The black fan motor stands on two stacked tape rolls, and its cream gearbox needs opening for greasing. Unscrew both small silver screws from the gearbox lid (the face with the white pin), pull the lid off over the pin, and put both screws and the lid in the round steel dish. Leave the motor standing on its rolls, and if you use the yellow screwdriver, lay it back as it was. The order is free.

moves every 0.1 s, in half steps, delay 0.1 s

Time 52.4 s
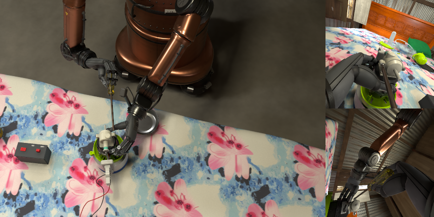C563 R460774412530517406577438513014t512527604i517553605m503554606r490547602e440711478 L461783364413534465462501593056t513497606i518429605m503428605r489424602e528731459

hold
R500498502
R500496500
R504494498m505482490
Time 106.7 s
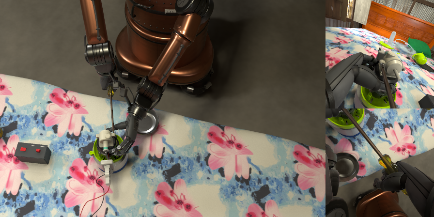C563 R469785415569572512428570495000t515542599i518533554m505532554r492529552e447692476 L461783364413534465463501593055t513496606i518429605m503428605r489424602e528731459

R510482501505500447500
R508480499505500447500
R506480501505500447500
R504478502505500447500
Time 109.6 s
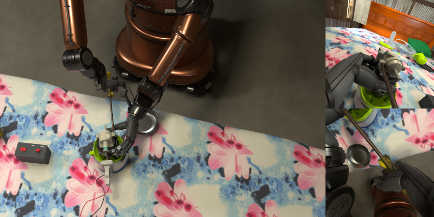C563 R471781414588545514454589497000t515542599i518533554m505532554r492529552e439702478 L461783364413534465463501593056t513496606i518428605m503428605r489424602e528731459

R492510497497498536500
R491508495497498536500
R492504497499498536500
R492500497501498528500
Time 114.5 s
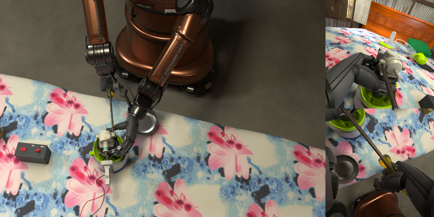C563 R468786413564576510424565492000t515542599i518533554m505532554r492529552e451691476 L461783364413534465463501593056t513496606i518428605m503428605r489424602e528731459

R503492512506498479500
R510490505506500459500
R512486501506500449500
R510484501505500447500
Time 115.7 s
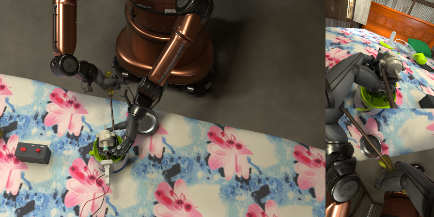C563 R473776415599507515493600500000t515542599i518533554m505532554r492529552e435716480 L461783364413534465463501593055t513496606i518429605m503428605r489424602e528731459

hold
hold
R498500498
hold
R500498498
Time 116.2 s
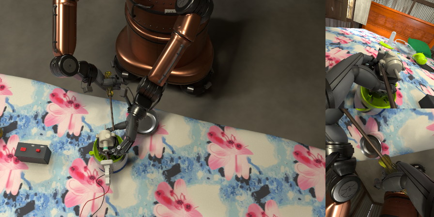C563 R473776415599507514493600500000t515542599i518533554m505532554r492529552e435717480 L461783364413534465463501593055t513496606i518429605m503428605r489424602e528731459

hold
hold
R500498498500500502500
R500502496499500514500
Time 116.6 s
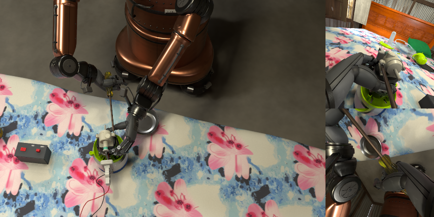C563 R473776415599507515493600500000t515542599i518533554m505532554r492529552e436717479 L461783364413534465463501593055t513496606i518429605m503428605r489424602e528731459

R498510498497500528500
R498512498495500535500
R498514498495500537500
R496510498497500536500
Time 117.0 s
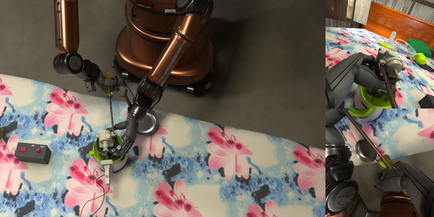C563 R472779414596524514476597498000t515542599i518533554m505532554r492529552e436710479 L461783364413534465463501593056t513496606i518429605m503428605r489424602e528731459

R496508496497500534500
R496508496497500534500
R494508499497500536500
R494508497497500536500
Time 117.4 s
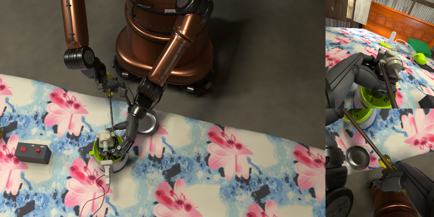C563 R471782414587548513452588495000t515542599i518533554m505532554r492529552e440700478 L461783364413534465463501593056t513496606i518428605m503428605r489424602e528731459

R494510497497500536500
R494508497497500536500
R490506497497498532500
R492506497498498520500
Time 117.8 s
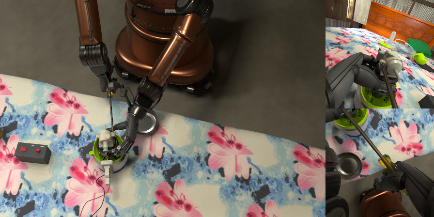C563 R469785413571570510430571493000t515542599i518533554m505532554r492529552e448692476 L461783364413534465463501593056t513496606i518428605m503428605r489424602e528731459

R500500498501500508500
R502498498
hold
R500498502500500500500
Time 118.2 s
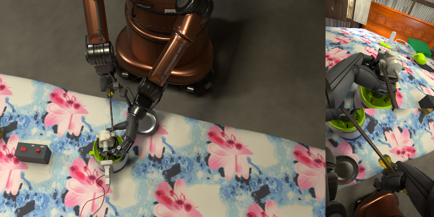C563 R468786413564576510424565491000t515542599i518533554m505532554r492529552e452691476 L461783364413534465463501593056t513496606i518428605m503428605r489424602e528731459

R501500506
R503498510504500496500
R507494507506500477500
R510488505506500459500
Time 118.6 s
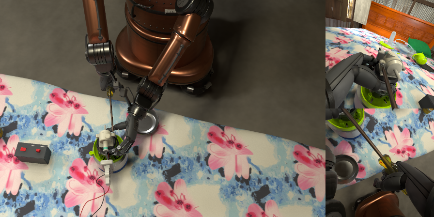C563 R468786414565575510425566492000t515542599i518533554m505532554r492529552e451690476 L461783364413534465463501593055t513496606i518429605m503428605r489424602e528731459

R510484503508500451500
R510482501505500447500
R508482501505500447500
R508480499505502447500
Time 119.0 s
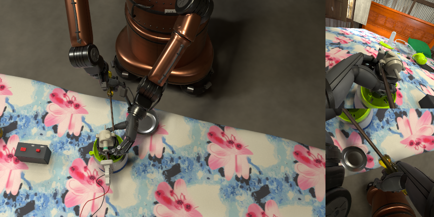C563 R471782415587548513452588496000t515542599i518533554m505532554r492529552e440698478 L461783364413534465463501593055t513496606i518429605m504428605r489424602e528731459

R508480499505502447500
R502480502506500451500
R500488502503500470500
hold
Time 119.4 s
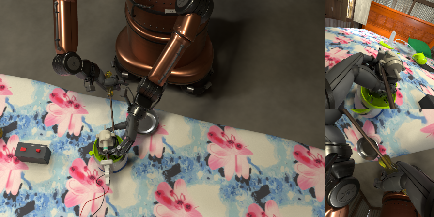C563 R473777415598511514489599501000t515542599i518533554m505532554r492529552e435714479 L461783364413535465463501593055t513496606i518429605m504428605r489424602e528731459

hold
hold
R500498500
R500496498
hold
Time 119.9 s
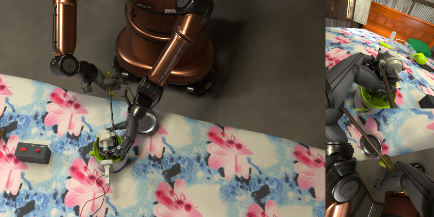C563 R473776415599507514493600501000t515542599i518533554m505532554r492529552e435716480 L461783364413534465463501593055t513496606i518429605m504428605r489424602e528731459

R502498498
hold
hold
R500502498499500508500
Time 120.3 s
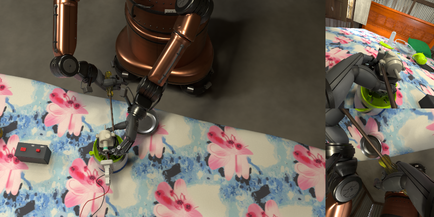C563 R473776414599507514493600501000t515542599i518533554m505532554r492529552e436716479 L461783364413534465463501593055t513496606i518429605m504428605r489424602e528731459

R500506496498500522500
R500510498497500532500
R496508498497498534500
R494508499497498534500
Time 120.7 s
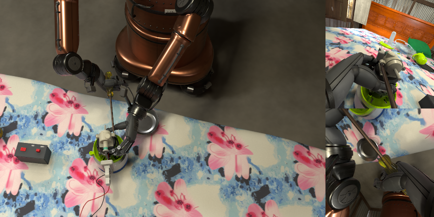C563 R473778414597521513479598500000t515542599i518533554m505532554r492529552e436710479 L461783364413534465463501593056t513496606i518429605m503428605r489424602e528731459

R498512496495500537500
R494512497495498537500
R494510499497498534500
R492510499497498536500
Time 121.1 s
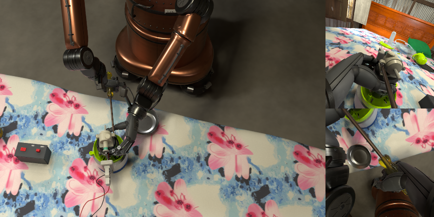C563 R471781414588546513455589496000t515542599i518533554m505532554r492529552e440700478 L461783364413534465463501593056t513496606i518428605m503428605r489424602e528731459

R492508497497498536500
R496508496497500536500 Lt502459492r502507500
R494508497497500536500
R492504497499498528500
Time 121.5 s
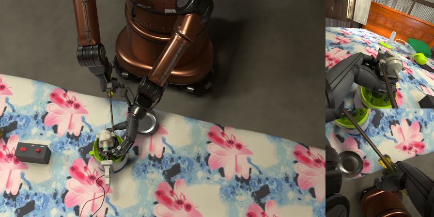C563 R469784414573567512433574493000t515542599i518533554m505532554r492529552e448693476 L461783364413534465463501593056t513496606i518428605m503428605r489424602e528731459

hold
hold
hold
hold
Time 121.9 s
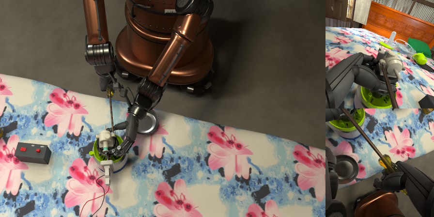C563 R468785413564576511424565492000t515542599i518533554m505532554r492529552e452691476 L461783364413534465463501593056t513496606i518428605m503428605r490424602e528731459

R499498508
R501498512502500498500
R507494509504500480500
R512490503506500459500
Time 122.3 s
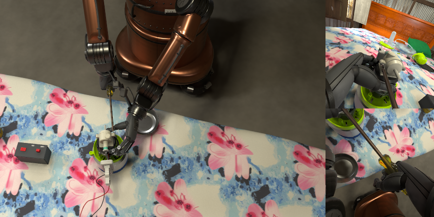C563 R468785415566574511426567492000t515542599i518533554m505532554r492529552e452690476 L461783364413534465463501593056t513496606i518429605m504428605r490424602e528731459

R510486501506500449500
R510482501505500447500
R512480501505502447500
R508480501505502447500
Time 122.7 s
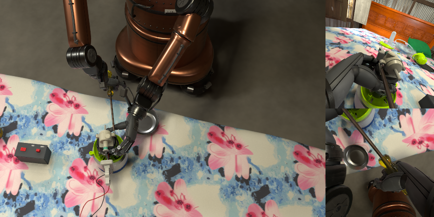C563 R472781415589544514456590496000t515542599i518533554m505532554r492529552e440698478 L461783364413534465463501593056t513496606i518429605m504428605r490424602e528731459

R504480502505500447500
R502482500504500451500
R502490500501502470500
hold
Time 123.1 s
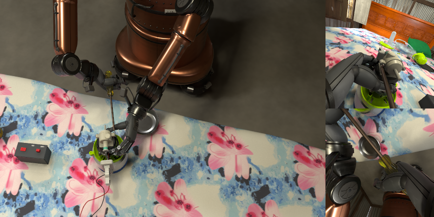C563 R473776415599509514491600500000t515542599i518533554m505532554r492529552e435713479 L461783364413534465463501593056t513496606i518429605m504428605r490424602e528731459

R502498502500500498500
hold
R498500500
hold
R498500498
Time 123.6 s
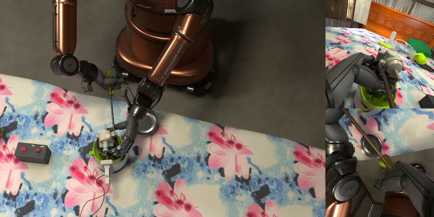C563 R473776415599507514493600500000t515542599i518533554m505532554r492529552e435715480 L461783364413534465463501593055t513496606i518429605m504428605r490424602e528731459

hold
R500500498
hold
R502498498500500502500
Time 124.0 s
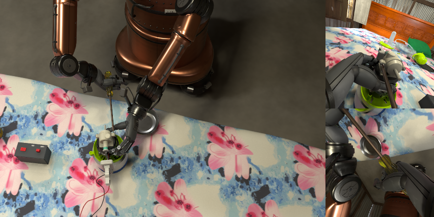C563 R473776415599507514493600500000t515542599i518533554m505532554r492529552e436716479 L461783364413534465463501593055t513496606i518429605m504428605r490424602e528731459

R500502498499500514500
R500510498497500528500 Lr500507501
R500512498495500535500
R498512498495500535500
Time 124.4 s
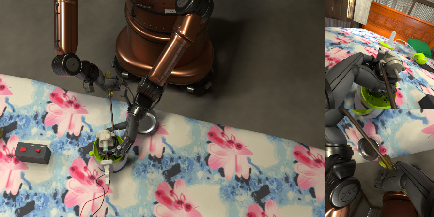C563 R473778414598517514483598499000t515542599i518533554m505532554r492529552e436711479 L461783364413534465463501593056t513496606i518429605m504428605r490424602e528731459

R494508497497498534500
R494510497497498536500 Lt503459492r500506500
R496510496497500536500
R496508496497500534500
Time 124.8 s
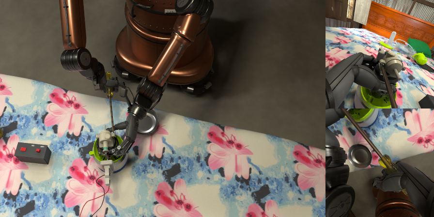C563 R471781414589543513457590496000t515542599i518533554m505532554r492529552e439701478 L461783364413535465463501593056t513496606i518428605m504428605r490424602e528731459

R492508497497498534500
R490508497497498536500
R494508497497500536500
R494508497497500534500
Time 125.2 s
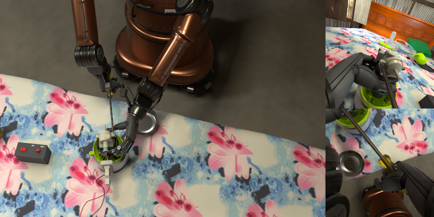C563 R469784413575565512436576493000t515542599i518533554m505532554r492529552e447694476 L461783364413534465463501593056t513496606i518428605m503428605r489424602e528731459

R494502499500498520500
hold
R500498498502500502500
hold
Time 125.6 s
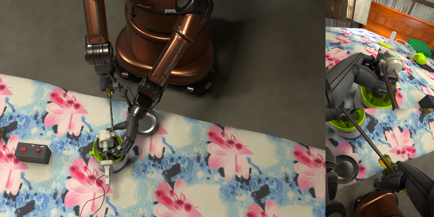C563 R468786413565576510425565491000t515542599i518533554m505532554r492529552e453691476 L461783364413534465463501593056t513496606i518428605m503428605r489424602e528731459

hold
R499498508
R501498512502500496500
R507496509504500480500
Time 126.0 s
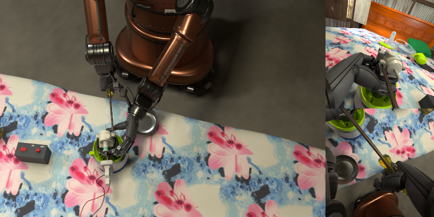C563 R468785414564576510424565492000t515542599i518533554m505532554r492529552e453690476 L461783364413535465463501593056t513496606i518429605m504428605r489424602e528731459

R510490505506500459500
R510486501506500449500
R512482501505502447500
R512482501505502447500
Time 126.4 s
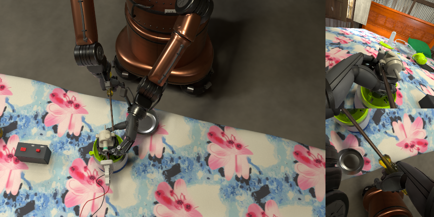C563 R470783415581557513443582495000t515542599i518533554m505532554r492529552e443695477 L461783364413535465463501593056t513496606i518429605m504428605r489424602e528731459

R510478499505502447500
R506478499505502447500
R504482500504502451500
R500492502501500470500
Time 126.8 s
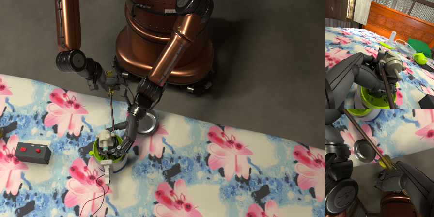C563 R473778415597520513480598500000t515542599i518533554m505532554r492529552e435708479 L461783364413535465463501593055t513496606i518429605m504428605r489424602e528731459

R498498502
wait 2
R500498500
hold
R500496498
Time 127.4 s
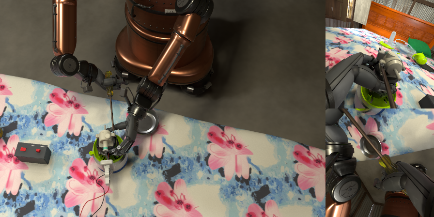C563 R473776415599507513493600500000t515542599i518533554m505532554r492529552e435715480 L461783364413535465463501593055t513496606i518429605m504428605r489424602e528731459

hold
R502498498
hold
R500498498500500502500
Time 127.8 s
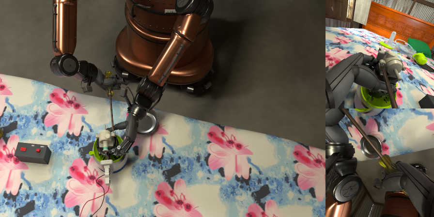C563 R473776414599507513493600500000t515542599i518533554m505532554r492529552e435715479 L461783364413535465463501593055t513496606i518429605m504428605r489424602e528731459

R500502498499500514500
R500512498497500528500
R498514498495500535500
R498510498497500534500
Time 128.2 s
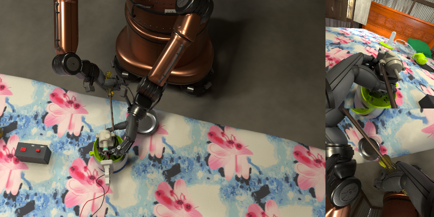C563 R473777414598518513482598499000t515542599i518533554m505532554r492529552e436711479 L461783364413535465463501593056t513496606i518429605m504428605r489424602e528731459

R498508496497500534500
R494508497497498536500
R494510499497498536500
R496510498497500534500
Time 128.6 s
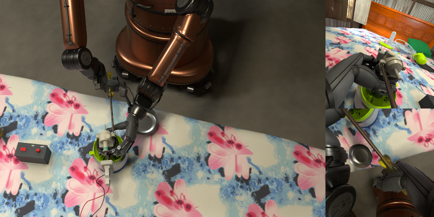C563 R472781414590543512457590497000t515542599i518533554m505532554r492529552e440700478 L461783364413534465463501593056t513496606i518428605m503428605r489424602e528731459

R496508496497500534500
R492508497497498536500
R490508497497498536500
R492508497497498532500 Lt501459492r501506500
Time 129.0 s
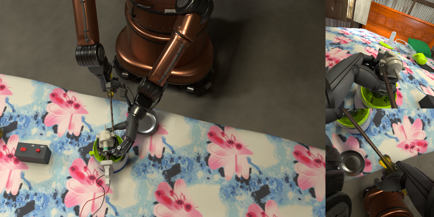C563 R470784413575565511435576494000t515542599i518533554m505532554r492529552e448693476 L461783364413534465463501593056t513496606i518428605m503428605r489424602e528731459

R498502496500500520500
R500500498501500508500
hold
hold
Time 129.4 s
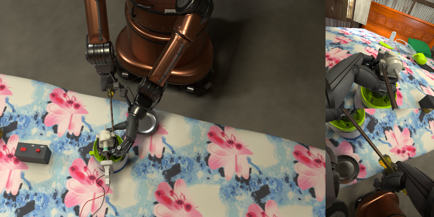C563 R468785413564576509424565492000t515542599i518533554m505532554r492529552e454690476 L461783364413534465463501593056t513496606i518428605m503428605r490424602e528731459

R501494512502500498500
R498492524501500494500
R494486525503498484500
R492480519504498474500
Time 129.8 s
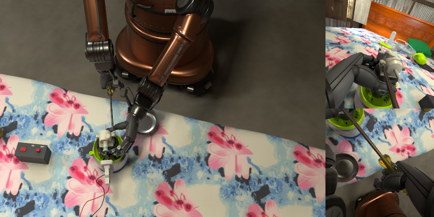C563 R468785416566575509426567492000t515542599i518533554m505532554r492529552e452687477 L461783364413534465463501593055t513496606i518429605m504428605r490424602e528731459

R491476511503500468500
R487476507503500468500
R474484502502500478500
R466494499501500484500
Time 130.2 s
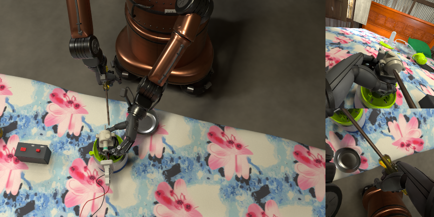C563 R466780419581558511442581494000t515542599i518533554m505532554r492529552e440688480 L461783364413534465463501593056t513496606i518429605m504428605r490424602e528731459

R472500497502500480500
R479502494503500472500
R487500493505500469500
R493502491503500472500
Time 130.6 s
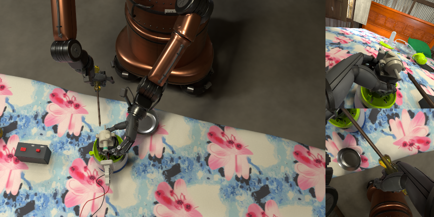C563 R461779418589544512456590495000t515542599i518533554m505532554r492529552e433696481 L461783364413535465463501593055t513496606i518429605m504428605r490424602e528731459

R497502484502500480500
R500502482501500490500
R503502490
hold
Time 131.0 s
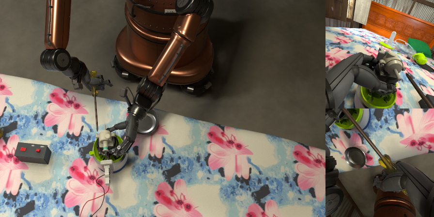C563 R460779414595529513471596497000t515542599i518533554m505532554r492529552e434709480 L461783364413535465463501593055t513496606i518429605m504428605r490424602e528731459

hold
R498498500
R498496498
R498494496
hold
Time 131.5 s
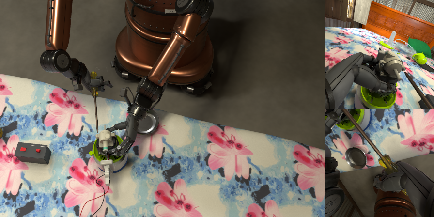C563 R460779414595529513471596497000t515542599i518533554m505532554r492529552e434710479 L461783364413534465463501593055t513496606i518429605m504428605r490424602e528731459

R502498500
R502500498
hold
R500498498
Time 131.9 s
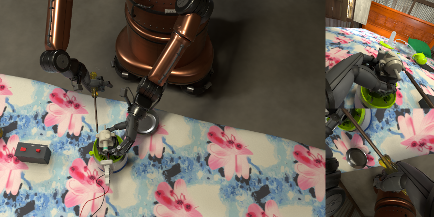C563 R460778413595529513471596497000t515542599i518533554m505532554r492529552e435711479 L461783364413534465463501593055t513496606i518429605m504428605r490424602e528731459

R500498498
hold
hold
hold
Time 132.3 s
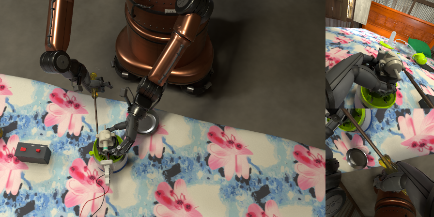C563 R460778413595529513471596497000t515542599i518533554m505532554r492529552e436712479 L461783364413534465463501593055t513496606i518429605m504428605r490424602e528731459

R500498500
R500498498 Lt503459492i499526495m501512498
R502498498
R502498498
hold
R502498498500500500500
